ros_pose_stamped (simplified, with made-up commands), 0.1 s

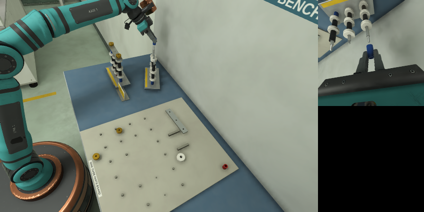R 892 5 236, 49 -39 -78, 61 79 0, 16. Base. Camera 304 -654 701, 48 45 -75, 76 -64 10
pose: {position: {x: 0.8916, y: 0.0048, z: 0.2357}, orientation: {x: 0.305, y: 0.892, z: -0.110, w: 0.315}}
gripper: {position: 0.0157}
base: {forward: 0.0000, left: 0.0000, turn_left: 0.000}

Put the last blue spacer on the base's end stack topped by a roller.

pose: {position: {x: 0.8913, y: 0.0054, z: 0.2213}, orientation: {x: 0.305, y: 0.892, z: -0.110, w: 0.315}}
gripper: {position: 0.0000}
base: {forward: -0.0001, left: -0.0002, turn_left: 0.000}
